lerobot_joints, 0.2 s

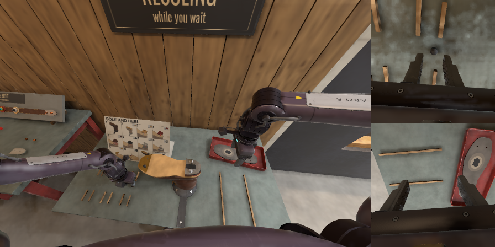R joints 122 58 -126 126 -73 8 74, 385 -243 309, 0 0 -100, 98 -17 0, 80. L joints 77 54 -125 97 -45 -12 -59, 384 294 51, -1 0 -100, -17 -99 0, 32. Torso joints 849. Base. Camera 136 -6 799, 68 -5 -74, -7 -100 0
{"right_j1.pos": 121.8, "right_j2.pos": 58.0, "right_j3.pos": -126.2, "right_j4.pos": 126.3, "right_j5.pos": -73.4, "right_j6.pos": 7.7, "right_j7.pos": 74.3, "right_grip.pos": 72, "left_j1.pos": 77.0, "left_j2.pos": 53.6, "left_j3.pos": -125.2, "left_j4.pos": 96.9, "left_j5.pos": -45.1, "left_j6.pos": -12.4, "left_j7.pos": -59.1, "left_grip.pos": 29, "t1.pos": 849.1, "forward.pos": 0.0, "left.pos": 0.0, "turn_left.pos": 0.0}

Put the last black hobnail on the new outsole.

{"right_j1.pos": 121.8, "right_j2.pos": 58.0, "right_j3.pos": -126.2, "right_j4.pos": 126.3, "right_j5.pos": -73.4, "right_j6.pos": 7.6, "right_j7.pos": 74.4, "right_grip.pos": 72, "left_j1.pos": 76.5, "left_j2.pos": 53.4, "left_j3.pos": -125.2, "left_j4.pos": 96.6, "left_j5.pos": -44.5, "left_j6.pos": -12.7, "left_j7.pos": -59.2, "left_grip.pos": 29, "t1.pos": 849.2, "forward.pos": -0.1, "left.pos": 0.3, "turn_left.pos": 0.0}
